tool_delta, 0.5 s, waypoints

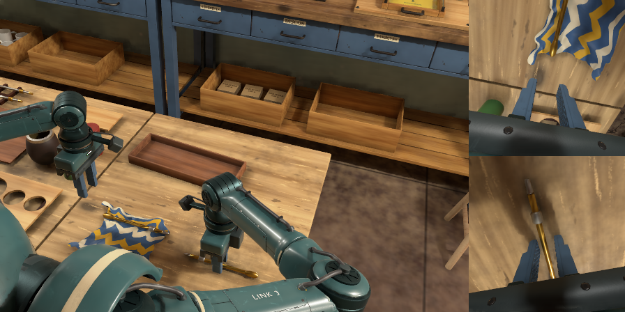R -1 804 622, 0 100 0, 32 0 95, 22. L -308 729 767, 0 100 0, -32 0 -95, 30. Base. Camera 816, 2 63 77, 100 -4 0

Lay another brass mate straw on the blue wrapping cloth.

R500500500500500500497 B500500500
